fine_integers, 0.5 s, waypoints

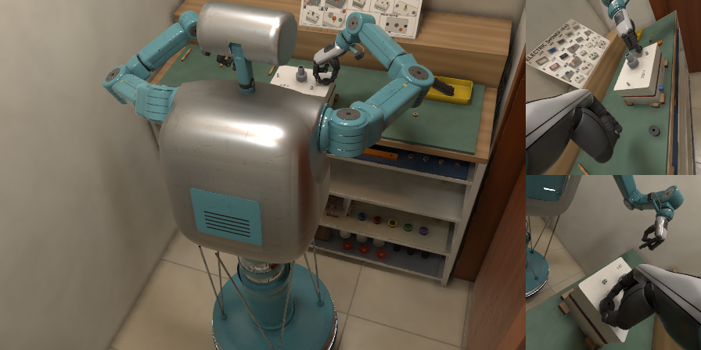R 532 -74 933, -1 0 -100, -17 99 0, 11, tips 10 28 125, 19 63 125, 6 44 70. L 497 234 964, 0 0 -100, -74 67 0, 0, tips 21 -44 80, 17 -48 125, 7 -43 75. Base. Camera -765 -413 1984, 60 29 -74, 32 -94 -10
53166,-7429,93299,2716,-31242,14,1096,1028,2781,12458,1903,6344,12516,649,4411,6966,49696,23448,96424,12781,-28680,2,0,2105,-4410,8030,1710,-4830,12466,657,-4310,7462,0,0,0

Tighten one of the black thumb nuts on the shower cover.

53151,-7445,93316,2703,-31246,18,1775,1690,2304,12474,1412,6889,12500,647,4408,6973,49687,23443,96432,12782,-28681,3,0,2059,-4462,7993,1693,-4824,12499,659,-4308,7453,-1,0,0
